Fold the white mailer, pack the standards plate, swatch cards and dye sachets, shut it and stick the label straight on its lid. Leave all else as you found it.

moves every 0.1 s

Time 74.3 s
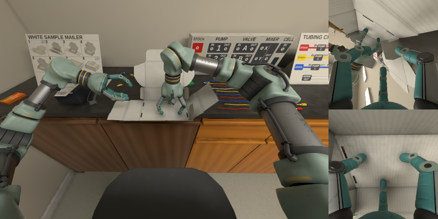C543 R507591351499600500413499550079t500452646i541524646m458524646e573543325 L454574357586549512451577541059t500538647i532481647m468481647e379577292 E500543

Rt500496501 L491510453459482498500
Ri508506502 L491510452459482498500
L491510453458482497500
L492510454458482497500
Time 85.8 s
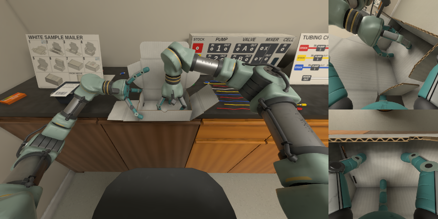C543 R507591351499600500413499549082t500452646i543525647m458524646e573543325 L481572353598518502493550414142t500609627i593446631m404444628e393592299 E500543

Rt500499501i497499502 Li495503504
Lt500497502i498501501m504503504
Ri497498501m498506501 Lt500495504i497502503m506503506
Lm505503505
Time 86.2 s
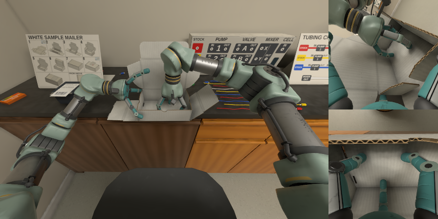C543 R507591351499600500413499549082t500452646i543525647m458525646e573543325 L481572353598517502493550413142t500608627i589448633m405445630e393593298 E500543

Lt500494504i496502503m505503504
Ri496498501 Lt500495504
Lt500495504m503502502
R502515499t500503501i495497501m502502501 Lm501501501
R502497498t500505500i495497500m504498500
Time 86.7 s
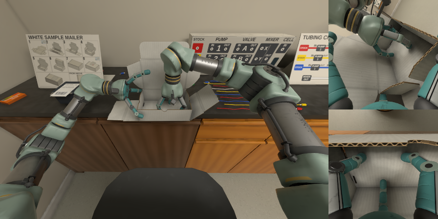C543 R507591351499600500413499549082t500452647i543525646m458524646e573543325 L481572353598517502493550413142t500606629i586450636m409447632e393593298 E500543

R502474498500499499500t500508500i493495500m507496500
R503452499505499499500i490494500m510494500 Lt500492506i497502502m503502503
R504435499511499500500t500505500i490494500m510494500 Li496503502m505503503
R507436498518500500500t500505500i496498500m504497500 Lm506504504
